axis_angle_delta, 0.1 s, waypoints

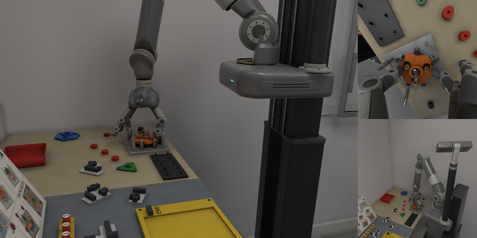R 421 -141 60, 0 0 -100, 95 -33 0, 72, tips 0 -48 176, 30 107 170, 0 47 178, -30 107 170. Base. Camera 500 1081 467, -16 -95 -28, -99 16 2

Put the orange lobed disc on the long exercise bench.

position: -0.1 0.1 1.6; rotation: 0.31 0.94 -0.14 0.2; gripper: 5.7; thumb: 0.0 1.1 -0.2; index: 0.0 -1.0 0.5; middle: 0.0 -1.7 -0.3; ring: 0.0 -0.7 0.4
base: 0.0 0.0 0.0
